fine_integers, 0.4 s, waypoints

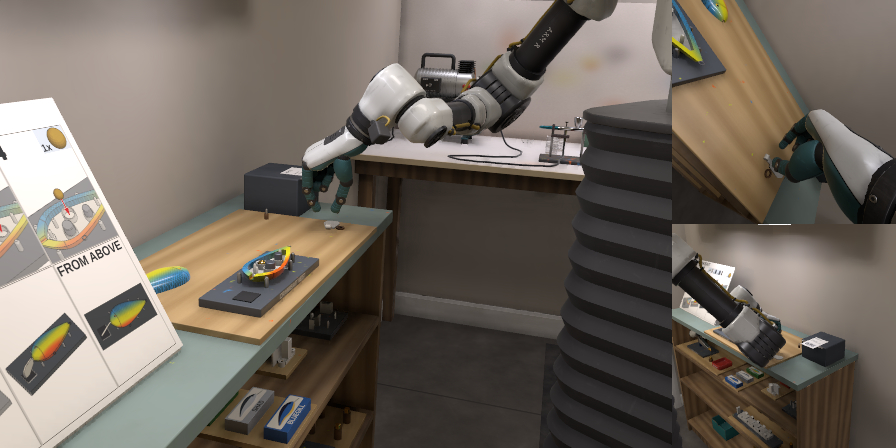R 336 -478 57, -17 -16 -97, 69 -72 0, 7, tips 15 31 125, 15 62 126, 7 44 74, -10 40 66, -22 39 59. Base. Camera 1061 358 352, -64 -71 -28, -75 66 3
33599,-47762,5676,28144,11362,-3332,698,1540,3099,12456,1549,6189,12566,654,4405,7371,-972,4039,6607,-2164,3886,5930,0,0,0

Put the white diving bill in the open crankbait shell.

33264,-47382,2490,28164,11307,-3458,698,1540,3079,12455,1537,6207,12566,651,4401,7376,-973,4043,6581,-2148,3879,5924,8,-8,-4
